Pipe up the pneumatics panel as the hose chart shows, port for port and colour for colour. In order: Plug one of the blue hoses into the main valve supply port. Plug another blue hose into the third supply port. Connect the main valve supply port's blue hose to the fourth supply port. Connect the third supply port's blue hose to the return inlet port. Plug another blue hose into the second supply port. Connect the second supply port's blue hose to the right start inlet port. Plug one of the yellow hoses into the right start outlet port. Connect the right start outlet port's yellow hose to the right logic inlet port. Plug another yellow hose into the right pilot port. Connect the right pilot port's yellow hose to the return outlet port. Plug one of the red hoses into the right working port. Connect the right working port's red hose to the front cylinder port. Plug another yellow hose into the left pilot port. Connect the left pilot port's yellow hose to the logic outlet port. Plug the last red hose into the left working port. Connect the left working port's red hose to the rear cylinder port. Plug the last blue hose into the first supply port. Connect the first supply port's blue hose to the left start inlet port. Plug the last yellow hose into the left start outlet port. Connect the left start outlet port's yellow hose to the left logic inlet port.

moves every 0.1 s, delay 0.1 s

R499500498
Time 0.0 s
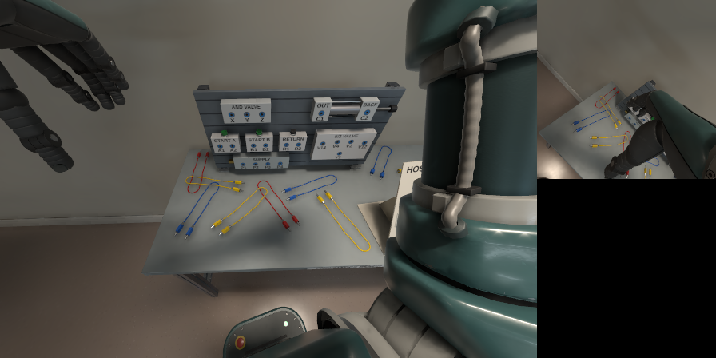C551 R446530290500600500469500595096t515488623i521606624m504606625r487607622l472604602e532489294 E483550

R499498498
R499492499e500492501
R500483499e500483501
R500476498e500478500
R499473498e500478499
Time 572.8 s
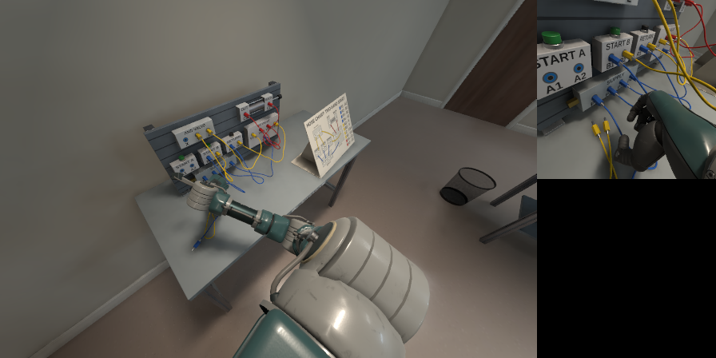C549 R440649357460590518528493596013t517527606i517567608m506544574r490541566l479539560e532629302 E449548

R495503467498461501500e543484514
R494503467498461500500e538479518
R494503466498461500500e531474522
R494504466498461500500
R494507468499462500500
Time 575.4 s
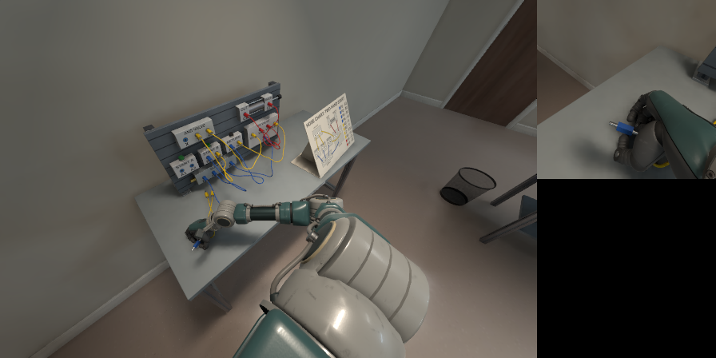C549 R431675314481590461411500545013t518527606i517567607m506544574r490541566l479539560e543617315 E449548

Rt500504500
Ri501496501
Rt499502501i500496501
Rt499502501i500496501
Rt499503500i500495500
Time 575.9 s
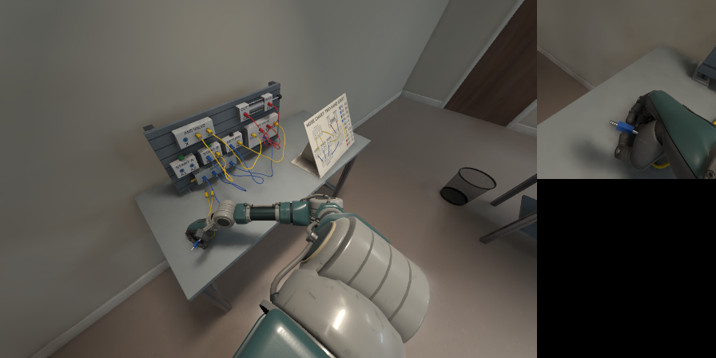C549 R430675314481590461411500545007t518531606i518562608m506544574r490541566l479539560e543617315 E449548

Ri501495500
Rt500501499i501498499
Rt500505497i501495497m500500497r500500498l500501498
Rt500509495i501492495r500500497l501500497
Rt500510496i501491496m501500497l501500497
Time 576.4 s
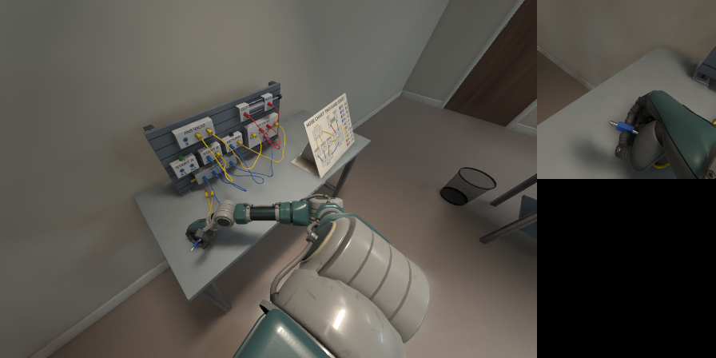C549 R431675314481590461411500545004t518533606i519559607m506544573r490541565l479539559e543617315 E449548

Rt500510496i501491496m501500497r500500497l501501497
Rm500500497r500500497l501500497
Ri502491497m500500497l500500498
Rm500500497r500500497l500500498
hold
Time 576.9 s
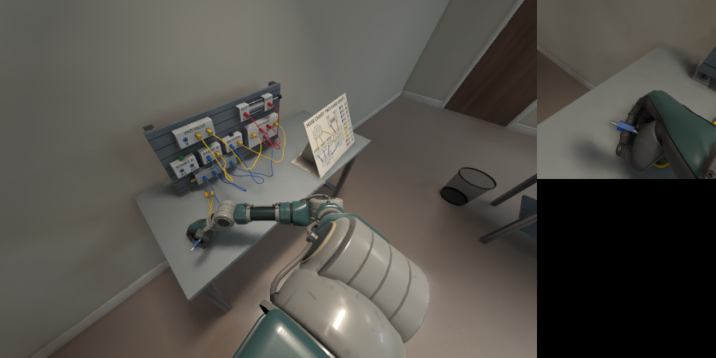C549 R431675314481590461411501545002t518534605i519558607m506544568r490541560l479539555e543617315 E449548

R502496497500501500500i501491496m500500497r500501497l500501498
R504487495500504500500
R506477495500508500500t501508496i500492496m500500497l500501498
R508472498499514499500t502505497i500495498m500501498r499501498
R508470504499521499500t502504498i500496499m500501498l500501499
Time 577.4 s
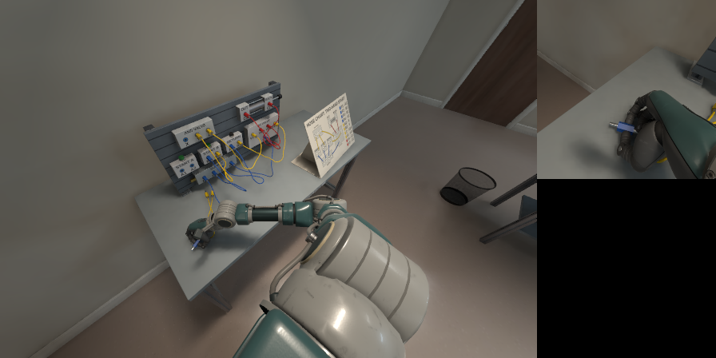C549 R433669313478590463415501553002t517534606i519558607m507544564r490541557l479541552e547617313 E449548

R507471509499526499500t502506497i501495498r499501499
R506471513499530499500t501507497i501493497
R506471517499533499500t501508496i501492496r500501500
R506470519499536500500t501509495
R506470519499537500500t502511494i502491495
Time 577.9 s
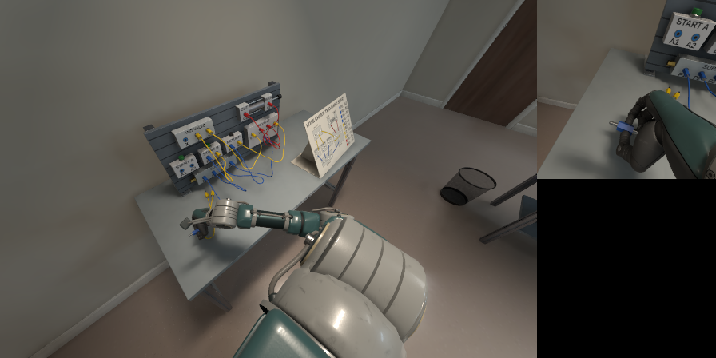C549 R435655319464590474447503585003t518534606i518558607m507545563r490542556l478541551e548623304 E449548

R506470519499537500500e469517485
R506470519499537499500i502490496e462513489
R505470519499537499500e456510492
R504470519499537500500e451507495
R502472520500535500500e449502499
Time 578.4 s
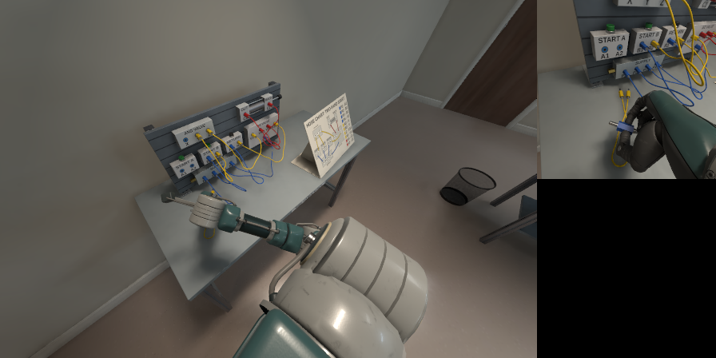C549 R439638332455589503519506598002t518534606i519558608m507545563r490543556l478541551e527632296 E449548

R499476521500533500500e450497503
R493481525499529500500e452491506
R485488529499525500500e454487508
R478497533500518500500t502510496i501492496e460485509
R472506534500511500500t502511495i501491495e467485509
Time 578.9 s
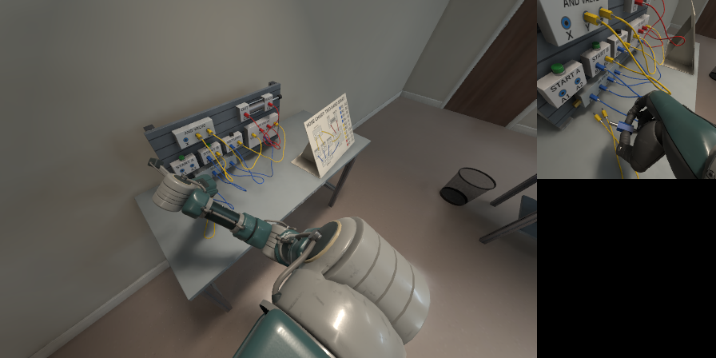C549 R435628347461589525566507575002t518534606i519558608m507545563r490543556l478541551e503628298 E449548

R472510532500505501500i501490495e473486509
R474510527500502501500t502512494e477487508
R478509521500501501500e482488507
R482507516501501500500
R488504510
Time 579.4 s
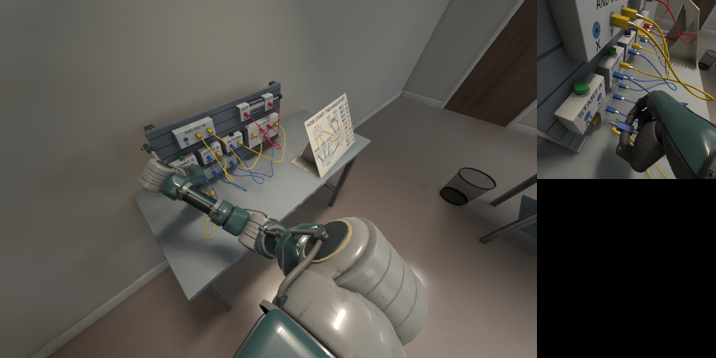C549 R422633362463589528572508569002t518534606i518557607m507545563r490543556l478541551e492621302 E449548

R495501504
Rt501508496i501494497
R501499499500500501500t501505498i501496499
hold
hold
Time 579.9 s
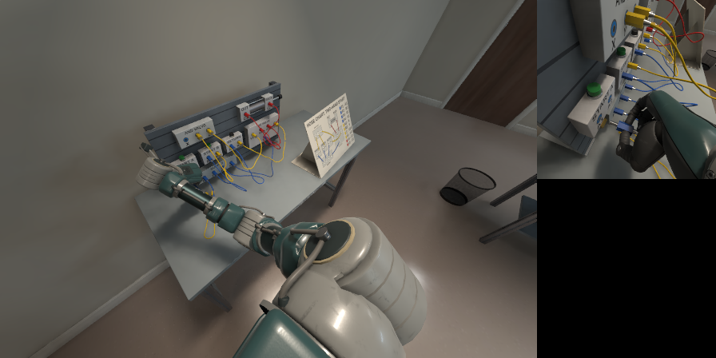C549 R420634365463588529572508569003t518533607i518558608m507545563r490543556l478541551e491620302 E449548

Rt501506497
R498500501500499499500
R494500505499498499500
R492499506498498499500
R494499504
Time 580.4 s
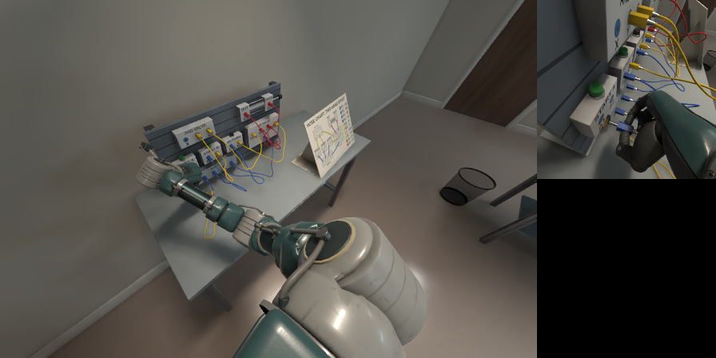C549 R419635366463589528571508570003t518533607i519558608m507545563r490543556l478541551e490619303 E449548

R497499502
R498499501
hold
R499499500
R499499500
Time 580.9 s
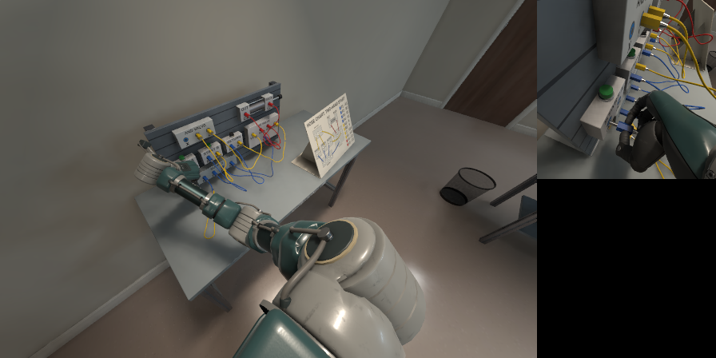C549 R417635368464589526571508570003t518533607i519558608m507545563r490543556l478541551e488618304 E449548

R498499501
hold
hold
hold
hold
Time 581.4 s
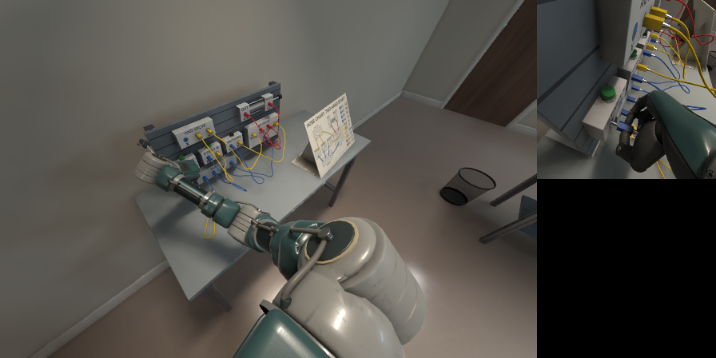C549 R416634368464589526571508570003t518534606i519558608m507545563r490543556l478541551e487617304 E449548

hold
hold
R499499500t501506497i500494497
R498498501t501509496i501492495
R497498501t502510496i502491495
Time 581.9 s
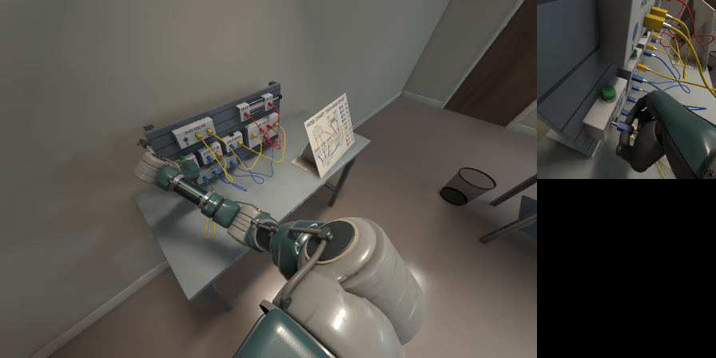C549 R416634369464589526571508570003t518534606i518558608m507545563r490543556l478541551e487617304 E449548

R497498502t502512494i502490494
R496498502t502513493i502488493
R495498502t503515492i503486492
Rt503516491i503485491
Rt504518490i504484490
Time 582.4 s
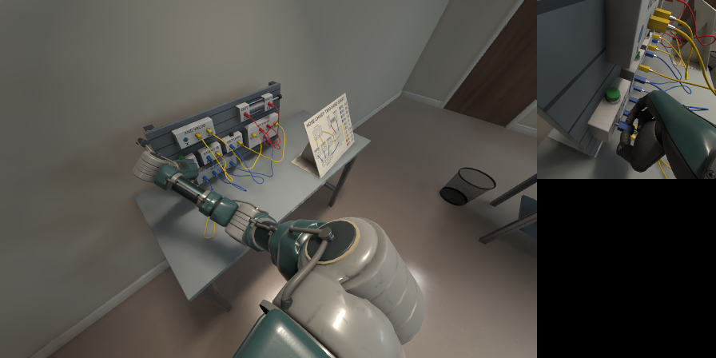C549 R415634370464589526571508570002t518535606i518558607m507545563r490543556l478541551e485616304 E449548

R499498500
hold
hold
hold
Rt502511495i502489495
R500498499t500502499i500498499
